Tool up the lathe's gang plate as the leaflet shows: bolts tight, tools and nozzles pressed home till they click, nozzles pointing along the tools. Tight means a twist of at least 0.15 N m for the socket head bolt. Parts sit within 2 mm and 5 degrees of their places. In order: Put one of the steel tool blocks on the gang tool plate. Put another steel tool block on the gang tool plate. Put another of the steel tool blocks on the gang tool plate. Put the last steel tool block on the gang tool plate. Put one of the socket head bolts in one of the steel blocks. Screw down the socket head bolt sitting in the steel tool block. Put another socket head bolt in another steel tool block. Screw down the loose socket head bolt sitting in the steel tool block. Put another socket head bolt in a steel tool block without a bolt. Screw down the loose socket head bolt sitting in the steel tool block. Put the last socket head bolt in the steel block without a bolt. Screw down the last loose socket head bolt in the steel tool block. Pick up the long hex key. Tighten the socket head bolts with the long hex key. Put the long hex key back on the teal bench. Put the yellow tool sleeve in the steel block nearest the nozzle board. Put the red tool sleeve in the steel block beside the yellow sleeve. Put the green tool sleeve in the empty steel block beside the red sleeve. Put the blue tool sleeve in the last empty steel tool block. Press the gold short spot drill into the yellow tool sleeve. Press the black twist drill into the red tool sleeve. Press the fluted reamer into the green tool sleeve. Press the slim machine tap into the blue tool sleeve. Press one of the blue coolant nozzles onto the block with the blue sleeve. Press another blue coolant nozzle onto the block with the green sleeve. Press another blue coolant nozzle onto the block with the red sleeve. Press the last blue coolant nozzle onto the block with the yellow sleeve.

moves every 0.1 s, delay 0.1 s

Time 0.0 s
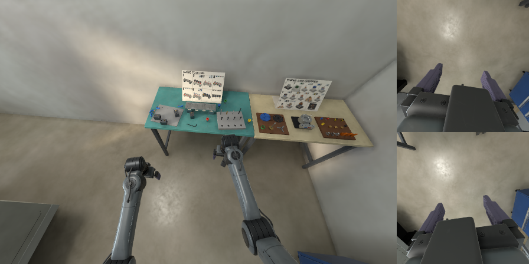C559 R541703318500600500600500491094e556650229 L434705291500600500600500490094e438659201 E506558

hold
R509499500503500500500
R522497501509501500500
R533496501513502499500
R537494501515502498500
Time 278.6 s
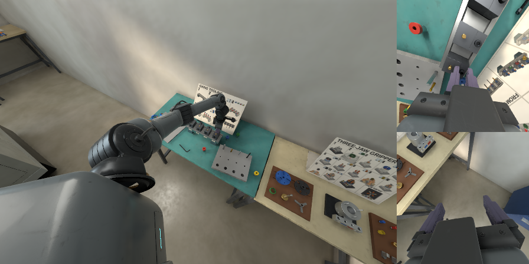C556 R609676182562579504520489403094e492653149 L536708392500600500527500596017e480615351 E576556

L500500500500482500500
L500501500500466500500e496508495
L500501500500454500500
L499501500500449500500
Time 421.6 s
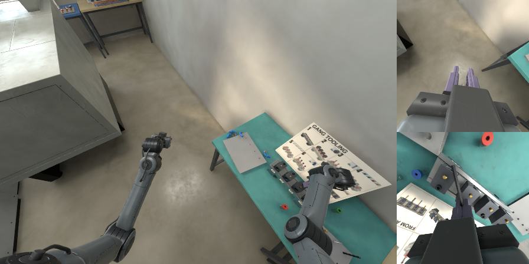C559 R653702284501600501402500521005e584632235 L452674347504579561597512478022e426652229 E515560

R500502499499504500500e501499500
R499502500499505500500e501500500
R498502500500505500500
R498502500500505500500
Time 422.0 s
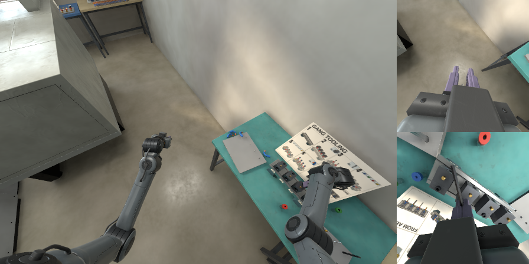C559 R652702284500600500403500526005e585632236 L452674347504579561597512478022e426652229 E515560

hold
R498502500
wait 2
R498502500500506500500
R499502500500510500500
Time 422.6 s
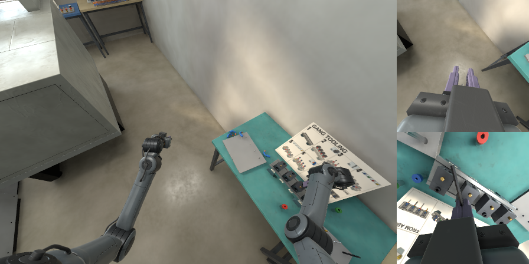C560 R657698282501600500404501528005e589628234 L456671346504579561597512478022e430649228 E515560

R499502500500508501500
hold
hold
hold
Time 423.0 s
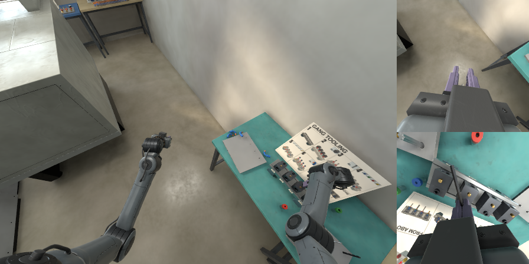C559 R652702284500600499407500536005e585630237 L452674347504579561597512478022e426652229 E515560

R499502500501507499500
R499502500501511499500
R499502500500509500500
hold
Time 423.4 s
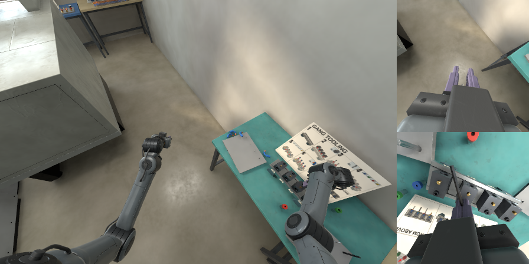C559 R652702284500600500410500543005e585630237 L452674347504579561597512478022e426652229 E515560

hold
R499502500500507500500
R499502500500511500500
R499502500500509499500
